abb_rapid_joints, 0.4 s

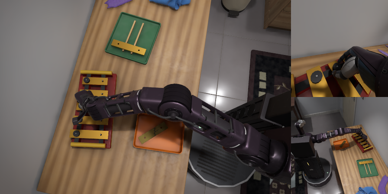R joints 13 117 -72 61 103 -36 99, 142 -800 85, 27 -21 -94, -59 -81 1, 17, tips 13 19 104, 13 61 106, 6 37 53, -9 35 47, -18 35 43. Torso joints 481. Base. Camera 194 -477 892, -23 -10 -97, -38 93 -1
MoveAbsJ [13.4,116.9,-72.3,61.4,103.1,-36.0,98.6], vmax, fine, tool0;
g_MoveTo 17.1;
Set_thumb [13.0,19.3,104.5];
Set_index [13.0,60.6,105.6];
Set_middle [5.6,37.5,53.2];
Set_ring [-8.6,34.8,47.4];
Set_little [-18.2,34.9,42.5];
Set_torso [481.0];
Set_base [0.0,0.0,0.0];

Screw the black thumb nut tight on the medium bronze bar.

MoveAbsJ [35.4,110.6,-72.8,47.7,109.5,-42.8,29.3], vmax, fine, tool0;
g_MoveTo 16.9;
Set_thumb [13.1,19.6,104.5];
Set_index [12.9,60.4,105.6];
Set_middle [5.6,36.3,60.6];
Set_ring [-8.6,33.8,52.4];
Set_little [-17.2,32.9,47.8];
Set_base [0.0,0.1,0.0];
